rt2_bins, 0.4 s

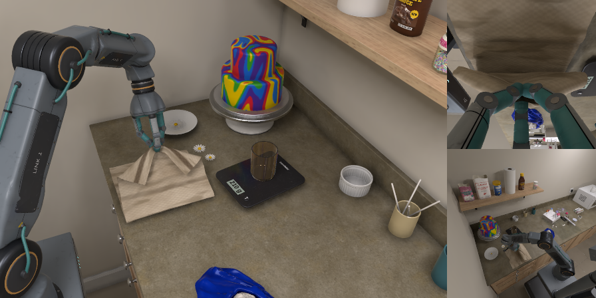R 448 297 132, 0 -40 -92, 88 -44 19, 0, tips 0 -4 148, 4 5 149, -10 6 147. Camera 253 -604 844, 32 71 -62, 92 -40 1

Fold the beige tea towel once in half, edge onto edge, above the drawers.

0 128 129 127 128 128 128 183 128 128 128 128 128 128 128 128 128
